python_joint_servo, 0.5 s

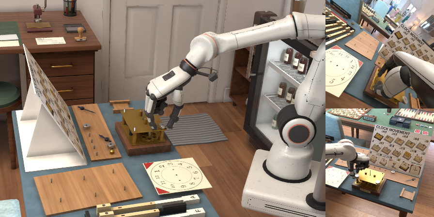R joints -14 -18 127 10 43 -45, 480 175 106, 1 1 -100, 82 57 1, 18, tips 20 38 177, 22 92 178, 9 62 105, -14 57 94, -30 55 84. Torso joints 345. Base. Camera 70 1614 913, 25 -86 -45, -95 -31 7
arm.servo_j([-0.243, -0.312, 2.219, 0.182, 0.744, -0.791])
arm.gripper.move(0.018)
arm.move_thumb(0.020, 0.038, 0.177)
arm.move_index(0.022, 0.092, 0.178)
arm.move_middle(0.009, 0.062, 0.105)
arm.move_ring(-0.014, 0.057, 0.094)
arm.move_little(-0.030, 0.055, 0.084)
torso.move(0.345)
base.move(0.000, 0.000, 0.000)

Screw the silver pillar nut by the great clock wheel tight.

arm.servo_j([-0.156, -0.346, 2.264, 0.314, 0.733, -0.960])
arm.gripper.move(0.014)
arm.move_thumb(0.021, 0.041, 0.177)
arm.move_index(0.021, 0.092, 0.178)
arm.move_ring(-0.014, 0.058, 0.093)
